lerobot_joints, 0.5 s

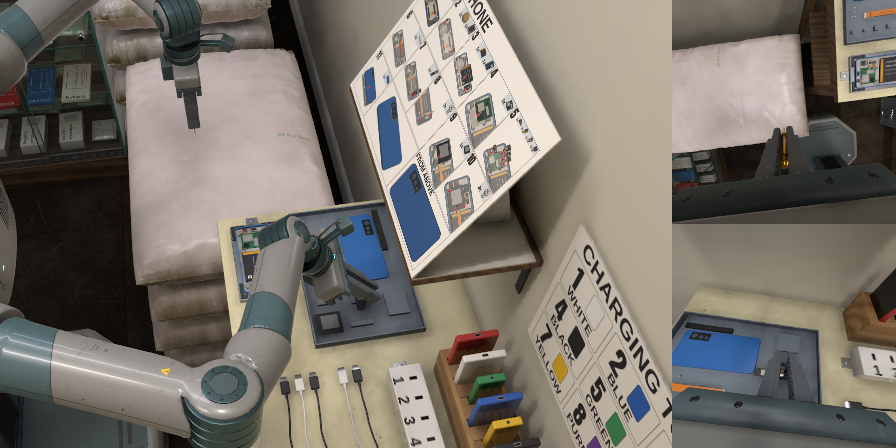R joints 90 31 -102 103 -134 70 -95, 755 -132 47, 64 -1 -77, -2 -100 0, 12. L joints 87 58 -72 127 98 -103 70, 470 292 141, 0 0 -100, 0 -100 0, 10. Torso joints 630. Base. Camera 474 -846 1219, 17 59 -79, 98 -21 5
{"right_j1.pos": 89.9, "right_j2.pos": 31.1, "right_j3.pos": -101.9, "right_j4.pos": 102.9, "right_j5.pos": -133.5, "right_j6.pos": 70.2, "right_j7.pos": -95.4, "right_grip.pos": 10, "left_j1.pos": 86.6, "left_j2.pos": 58.2, "left_j3.pos": -71.9, "left_j4.pos": 127.4, "left_j5.pos": 97.7, "left_j6.pos": -103.0, "left_j7.pos": 69.9, "left_grip.pos": 8, "t1.pos": 630.1, "forward.pos": 0.0, "left.pos": 0.0, "turn_left.pos": 0.0}

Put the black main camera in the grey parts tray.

{"right_j1.pos": 87.8, "right_j2.pos": 32.5, "right_j3.pos": -102.6, "right_j4.pos": 98.8, "right_j5.pos": -135.1, "right_j6.pos": 65.6, "right_j7.pos": -98.1, "right_grip.pos": 8, "left_j1.pos": 86.6, "left_j2.pos": 58.2, "left_j3.pos": -71.9, "left_j4.pos": 127.5, "left_j5.pos": 97.7, "left_j6.pos": -103.0, "left_j7.pos": 70.0, "left_grip.pos": 0, "t1.pos": 630.1, "forward.pos": 0.1, "left.pos": 0.0, "turn_left.pos": 0.0}
